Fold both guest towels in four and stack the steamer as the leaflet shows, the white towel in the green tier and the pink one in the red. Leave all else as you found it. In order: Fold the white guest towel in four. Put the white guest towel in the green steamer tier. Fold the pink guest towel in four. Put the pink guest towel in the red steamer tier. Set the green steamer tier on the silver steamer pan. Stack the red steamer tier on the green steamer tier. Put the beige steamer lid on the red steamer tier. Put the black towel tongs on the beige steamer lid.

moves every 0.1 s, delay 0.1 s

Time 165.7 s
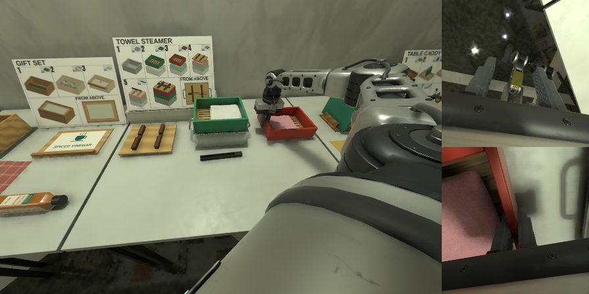C546 R552609388500600500400500490009e584534326 L404559239500600500560500580055e387521171 E460546

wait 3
R499499500
R499498500
R499495500
R500493500
R501493500
R501493500
R501492500
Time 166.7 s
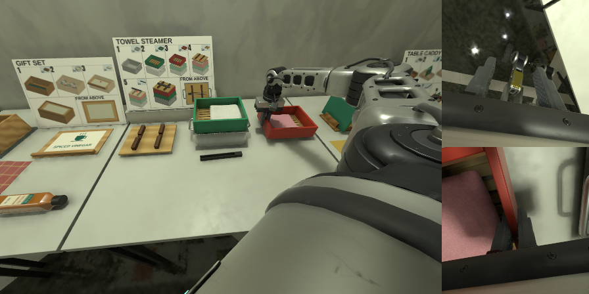C546 R552606388499600500401499490009e584533326 L404559239500600500560500580055e387521171 E460546

R501493500500500498500
R500494500
R500496500
R500497500
hold
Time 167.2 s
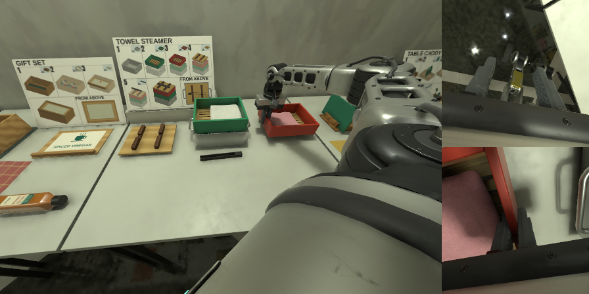C546 R552604388500600500400500490009e585533325 L404559239500600500560500580055e387521171 E460546

R500499500
hold
R500498500
R500494500
R500488500
R501481499501500498500
R501477499
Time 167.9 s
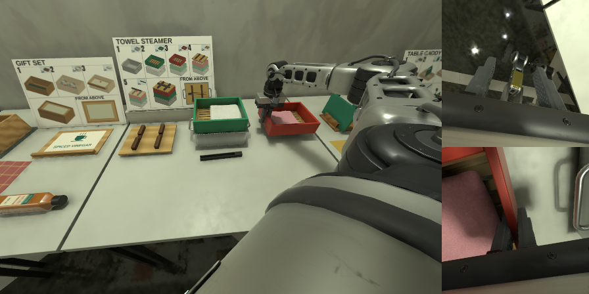C546 R552601388500600500400500490009e585532325 L404559239500600500560500580055e387521171 E460546

R500475500
R500476500
R500476500
R498476500
R495476500
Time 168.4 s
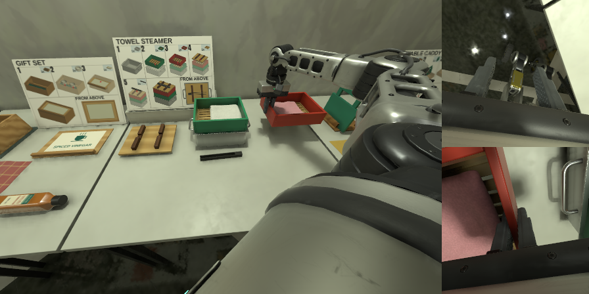C546 R552588388501600500400501490009e587530324 L404559239500600500560500580055e387521171 E460546

R493477500
R492478500
R490479499
R487481499
R483483499500500499500
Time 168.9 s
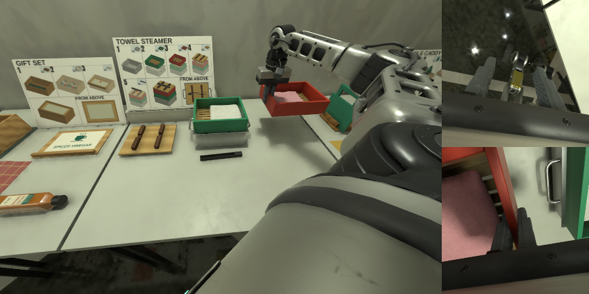C546 R548576387501600500400501490009e585528326 L404559239500600500560500580055e387521171 E460546

R481488498
R479491498
R478493498e488494506
R477494498
R477494498
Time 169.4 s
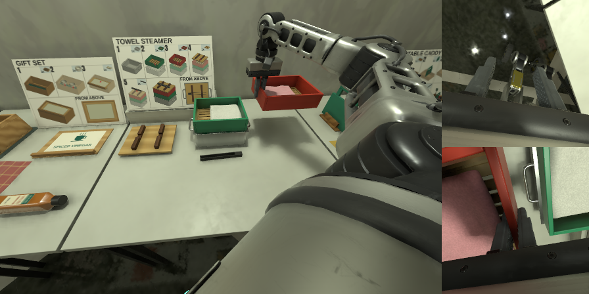C546 R537570386501600500400501490009e579526329 L404559239500600500560500580055e387521171 E460546

R477496497
R477497497
R476498497
R476499497
R476500497
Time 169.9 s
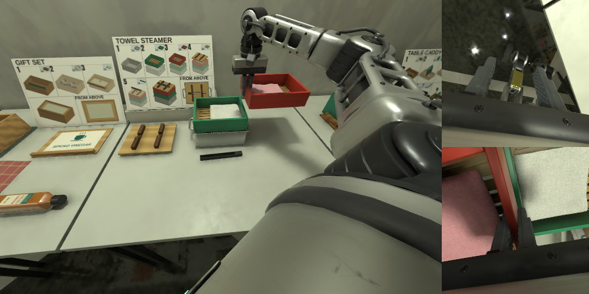C546 R524568385501600500400501490009e572524332 L404558239500600500560500580055e387521171 E460546

R476500497
R476500497
R476499497
R477499498
R477499498
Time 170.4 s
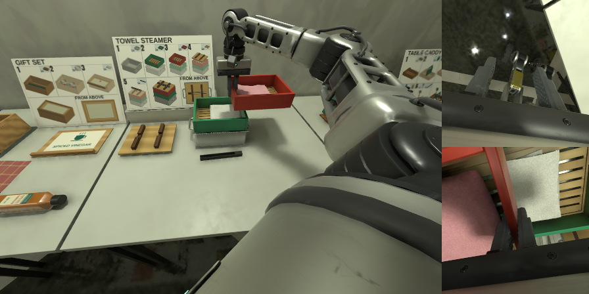C546 R511568383501600500400501490009e563524335 L404558239500600500560500580055e387521171 E460546

R477499498
R476499497
R476500497
R477500498
R477500498
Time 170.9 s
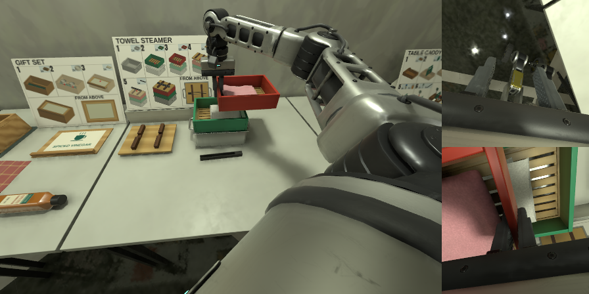C546 R497568382501600500400501490009e553523338 L404558239500600500560500580055e387521171 E460546

R476500498
R477500497
R477500497
R478501497
R479505497
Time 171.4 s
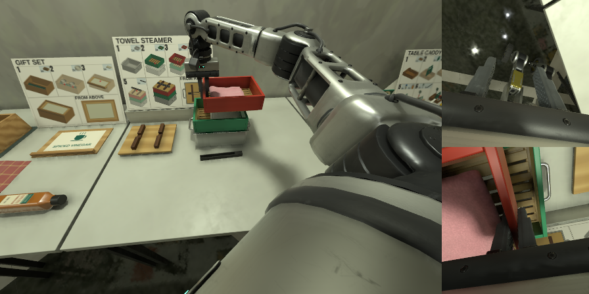C546 R484569381501600500400501490009e542523338 L404558239500600500560500580055e387521171 E460546

R481509497
R485509498
R489506500
R494502500
hold
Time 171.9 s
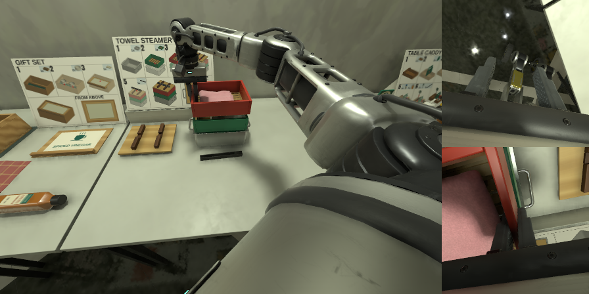C546 R475573380501600500400501490009e533525338 L404558239500600500560500580055e387521171 E460546

R501499499
hold
hold
R500500500
R500502500500501499500
